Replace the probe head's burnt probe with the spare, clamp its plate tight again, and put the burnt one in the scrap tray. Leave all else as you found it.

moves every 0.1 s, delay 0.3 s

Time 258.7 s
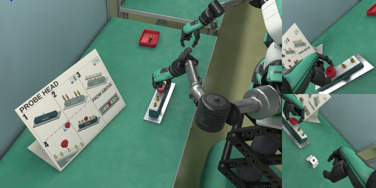C545 R560718557500600500400500506019t515523624i515571626m506543574r490541566l479539559e653679607 L524731495500600500594500467012t499472624i531435625m506456570r490460562l478459556e554667402

Lt507507500i494493500
Lt515509500i486492500
Lt519507500i482494500
Lt514502500i486499500
Lt508495499i494506499
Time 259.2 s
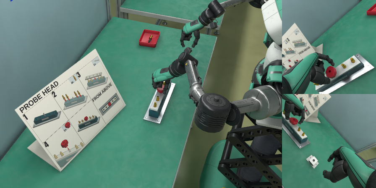C545 R560718557500600500400500506019t515523624i515571626m506543574r490541566l479539559e653679607 L523731495500600500594500467017t498476625i533431625m506456570r490460562l478459556e554667402

Lt502488498i499513498
Lt501484497i502515497
Lt497485497i502515497
Li503514497
Lt496485497i504515497
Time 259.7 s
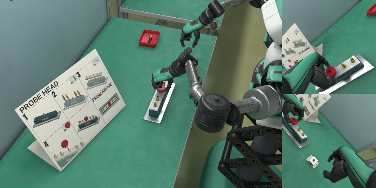C545 R560718557500600500400500506019t515523624i515571626m506543574r490541566l479539559e653679607 L523731495500600500594500467022t516479624i514429625m506456570r490460562l478459556e554667402

Lt495484497i506515496
Lt494483497i506516496
Lt495482497i505516496
Lt496481498i503517496
Lt499481498i502517496
Lt501481499i499517497
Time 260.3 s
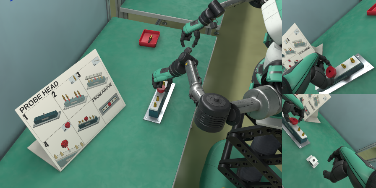C545 R560718557500600500400500506019t515523624i515571626m506543574r490541566l479539559e653679607 L523731495500600500594500467020t509478624i522430625m506456570r490460562l478459556e554667402

Lt496498500i503502500
Lt496501500i504498500
Lt497503500
Lt503505500i497494500
Lt512508500i489492500
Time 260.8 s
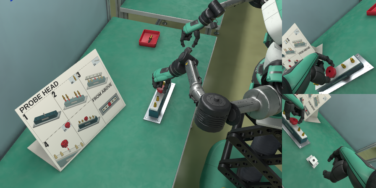C545 R560718557500600500400500506019t515523624i515571626m506543574r490541566l479539559e653679607 L523731495500600500594500467012t497472624i533436626m506456570r490460562l478459556e554667402

Lt518508500i482492500
Lt517506500i484496500
Lt510498499i491503499
Lt504490498i498511498
Lt501485498i501515498
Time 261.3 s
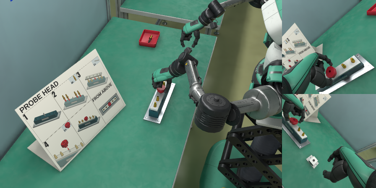C545 R560718557500600500400500506019t515523624i515571626m506543574r490541566l479539559e653679607 L523731495500600500594500467026t510481625i520426626m506456570r490460562l478459556e554667402

Lt498486498i502514498
Lt497486497i502514497
Lt496486497i503514496
Lt495485497i505515496
Lt494484497i506515496
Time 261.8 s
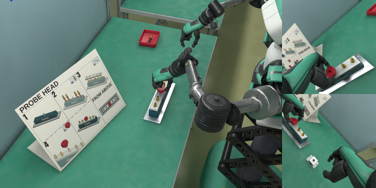C545 R560718557500600500400500506019t515523624i515571626m506543574r490541566l479539559e653679607 L523731495500600500594500467021t515478624i515430626m506456570r490460562l478459556e554667402

Lt495483498i506516497
Lt496481498i504516496
Lt498481498i502517496
Lt500481498i500517496
Lt496496500i504504500
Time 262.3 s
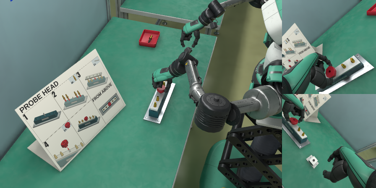C545 R560718557500600500400500506019t515523624i515571626m506543574r490541566l479539559e653679607 L523731495500600500594500467017t504476625i526432626m506456570r490460562l478459556e554667402

Lt496500500i504500500
Lt496502500i503498500
Lt500504500i499496500
Lt508507500i492492500
Lt517508500i485491500
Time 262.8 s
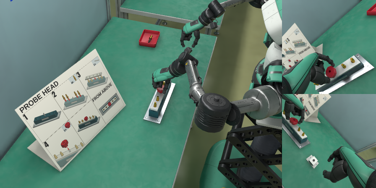C545 R560718557500600500400500506019t515523624i515571626m506543574r490541566l479539559e653679607 L523731495500600500594500467013t496473624i534435625m506456570r490460562l478459556e554667402

Lt519507500i482494500
Lt513501499i488500499
Lt506493499i495508499
Lt502486498i501514498
Lt501485498i502515498
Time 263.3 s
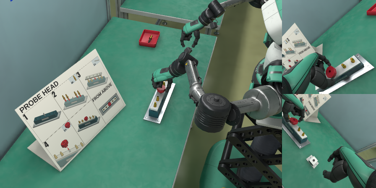C545 R560718557500600500400500506019t515523624i515571626m506543574r490541566l479539559e653679607 L523731495500600500594500467027t514482625i517425626m506456570r490460562l478459556e554667402

Lt497486497i502514497
Lt496486497i503514497
Lt495486497i504514496
Lt495485497i506515496
Lt495483497i506515496
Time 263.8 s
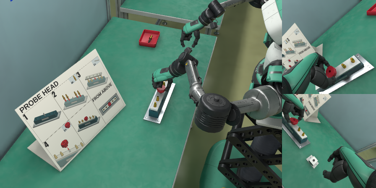C545 R560718557500600500400500506019t515523624i515571626m506543574r490541566l479539559e653679607 L523731495500600500594500467021t515478624i515430625m506456570r490460562l478459556e554667402

Lt496482498i505516497
Lt497481498i503516496
Lt499481498i500516496
Li498516496
Lt496499500i503501500
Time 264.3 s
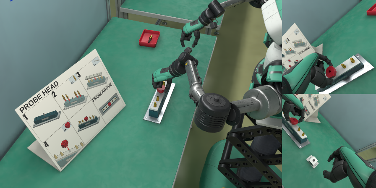C545 R560718557500600500400500506019t515523624i515571626m506543574r490541566l479539559e653679607 L523731495500600500594500467015t503475624i528434625m506456570r490460562l478459556e554667402

Lt495502500i504498500
Lt498503500i502496500
Lt505506500i496493500
L501500500t513508500i487492500
Lt518508500i482493500
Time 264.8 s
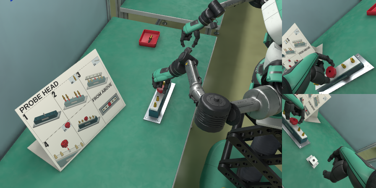C545 R560718557500600500400500506019t515523624i515571626m506543574r490541566l479539559e653679607 L523731495500600500594500467013t495473624i534435625m506456570r490460562l478459556e554667402

Lt516504500i486498500
Lt509497499i493504499
Lt504489498i499512498
Lt501485498i501515498
Lt497486498i502515498
